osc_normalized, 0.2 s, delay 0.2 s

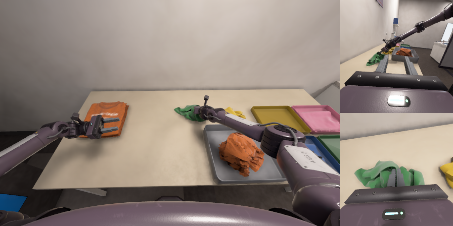R 740 -219 87, 77 -4 -64, -5 -100 0, 2. L 475 267 265, 15 -99 5, -99 -15 0, 44. Base. Head 0 50. Camera 133 1 762, 64 0 -77, 0 -100 0

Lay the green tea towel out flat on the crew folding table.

[-0.018, 0.011, 0.086, -0.003, -0.003, 0.028, 0.94, 0.000, 0.000, 0.000, 0.000, 0.000, 0.000, 0.20, 0.000, 0.000, 0.000, 0.000, 0.000]
